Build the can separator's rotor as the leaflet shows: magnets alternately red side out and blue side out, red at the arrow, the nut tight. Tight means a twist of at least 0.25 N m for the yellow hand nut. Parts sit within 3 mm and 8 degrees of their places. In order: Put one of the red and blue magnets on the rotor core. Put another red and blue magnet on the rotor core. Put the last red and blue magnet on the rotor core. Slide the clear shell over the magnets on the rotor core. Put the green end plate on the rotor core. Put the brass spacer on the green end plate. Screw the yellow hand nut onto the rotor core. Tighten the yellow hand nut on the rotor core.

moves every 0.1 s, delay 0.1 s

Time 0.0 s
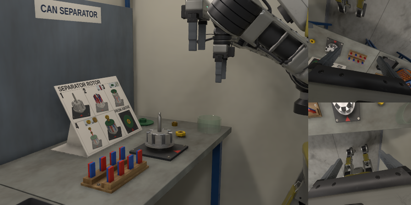C511 R560538539500600500534500594110e593497602 L529508475500600500466500406110e538486412

hold
B504500502
B515500506
B529500511
B542501516
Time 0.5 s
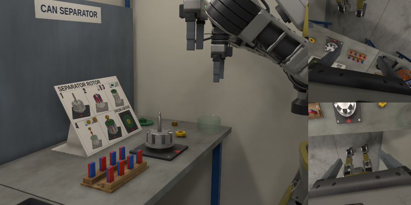C511 R557537539500600500533500595110e590497602 L526508475500600500468500405110e537486412

B552501520
B558501522
B560501523
B558501522
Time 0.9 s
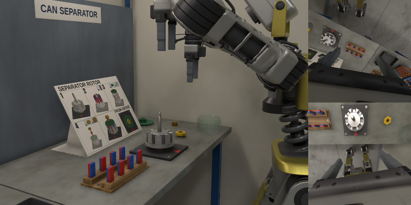C511 R531538542500600500527500596110e563497606 L505508476500600500473500404110e521486413

B552501520
B543501517
B531501513
B517500507
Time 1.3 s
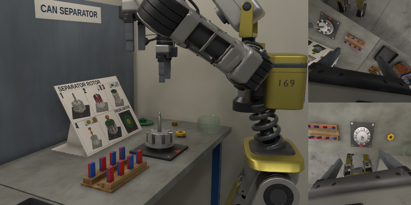C511 R507538543500600500521500598110e534497609 L484509476501600500479500402110e504486414

hold
hold
hold
hold
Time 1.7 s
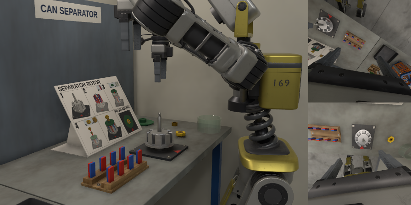C511 R505538543500600500520500598110e528497610 L483508475500600500480500402110e500486414

hold
hold
hold
R503502506500503500500 L500504501500503500460
R508505514500506500500 L500509503500506500460e501500499
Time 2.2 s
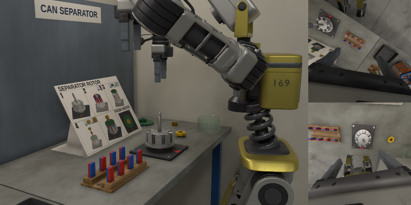C511 R505538543500600500520500598110e528497610 L483508475500600500480500402110e501486414

R515510525500509500500 L501515506500510500460e502499498
R521514534500513500500 L502520508500514500460e502499498
R524516539500516500500 L501525510500517500460e500500500
R525516541500517500500 L500526511500518500486
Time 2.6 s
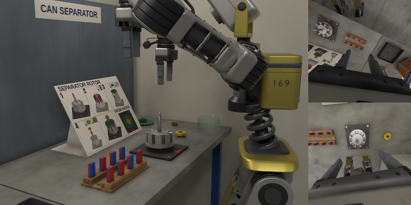C511 R511542553500600500534500594110e538501619 L483515478500600500466500406037e501486413

R525516541500517499500 L500526511500518500500
R526516540500517499500 L500527511500518500500
R526516541501517500500 L501527511500518500500
R525515542501517500500 L502527511500518500500
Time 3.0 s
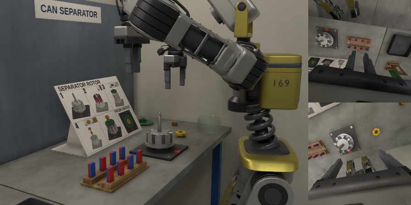C511 R522549571500600499557501582110e560509631 L483526482501600500441500419023e498490414

R525515542500518500500 L502526510501518500500
R526515542500518499500 L501526510501518500500
R527515542501517499500 L501526510500518500500e493509506
R526515542501517500500 L502526510500518500500e494507507
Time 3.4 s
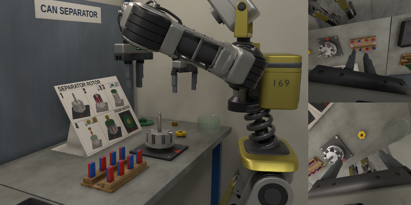C511 R533556589500600499577501564110e588517633 L484538487501600500421501438023e494496417

R526516543500517500500e557517481 L502526510500518501500
R526516543500517500500 L502526510500518501500
R524515541501516500500 L501527511500518500500
R522514536501515499500 L500528511500518500500
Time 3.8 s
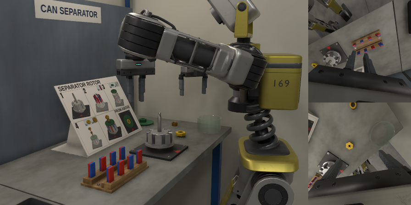C511 R545563608499600499591501542110e613524625 L485550492500600500407500463023e491500420

R516510527500511500500 L500528511500517500500e491520509
R510506518500507500500e511504491 L501527511500518500500e492520511
R505503509501504500500 L501527511501518500500e494515510
L501527511501518500500
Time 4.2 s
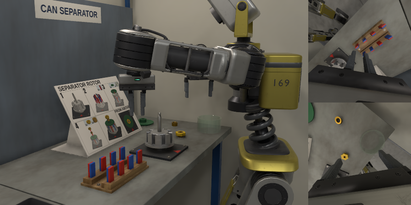C511 R552567620500600499597501526110e624525619 L485562497500600499401500489023e487508425

L500526510500518500500
L500526510500518500500
L500527510500517500500
L501527509500517501500
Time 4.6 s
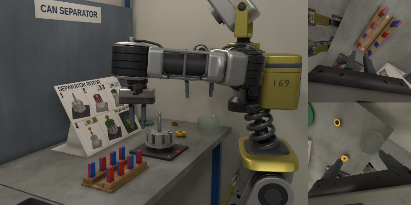C511 R553568621500600500597500524110e624526619 L485574501501600500401501517023e485514429

L501526506500517501500
L500524503501516500500
L500518500501512500500
L500512499500507500500
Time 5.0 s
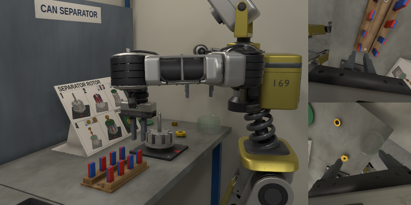C511 R553568621500600500597500524110e624526619 L485585504500600500409500542023e484520433

L500506500500503500500
L500502500500501500500
L500500500
hold
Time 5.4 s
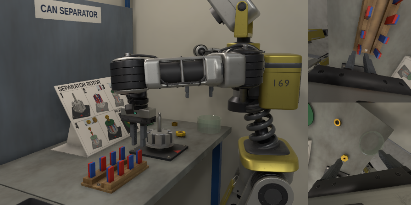C511 R553568621500600500597500524110e624526619 L485589504500600500412500548023e484522433

hold
L501507499
L502515499500499500500
L501518499e500506501
L500516499
